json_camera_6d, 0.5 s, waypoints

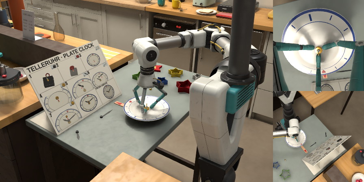R 46 99 1283, 1 87 49, -98 11 -19, 27, tips 0 -20 168, 17 10 168, -17 10 168. Camera 728, -1 -87 -49
{"arm": {"position": [0.046, 0.099, 1.283], "rotation": [0.220, 0.480, -0.849, -0.975, 0.114, -0.188], "gripper": 0.027, "thumb": [0.000, -0.020, 0.168], "index": [0.017, 0.010, 0.168], "middle": [-0.017, 0.010, 0.168]}}

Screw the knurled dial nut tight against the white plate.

{"arm": {"position": [0.046, 0.098, 1.283], "rotation": [-0.238, 0.480, -0.844, -0.971, -0.110, 0.211], "gripper": 0.015, "thumb": [0.000, -0.015, 0.168], "index": [0.012, 0.007, 0.168], "middle": [-0.010, 0.006, 0.168]}}
